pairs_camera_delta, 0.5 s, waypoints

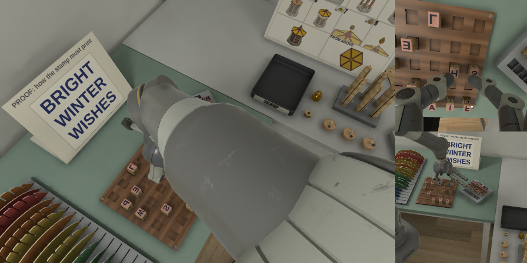R -71 76 732, -2 43 90, 46 -80 39, 21, tips 0 -23 176, 30 123 159, 0 21 178, -30 124 157. Camera 749, 5 -49 -87

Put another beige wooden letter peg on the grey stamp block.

position x=-3 y=+16 z=+5 rotation rx=-0.7 ry=+2.4 rz=+3.4 grip=-1 thumb thumb_x=+0 thumb_y=+0 thumb_z=+0 index index_x=+0 index_y=+2 index_z=-2 middle middle_x=+0 middle_y=+0 middle_z=+0 ring ring_x=+0 ring_y=+0 ring_z=+0
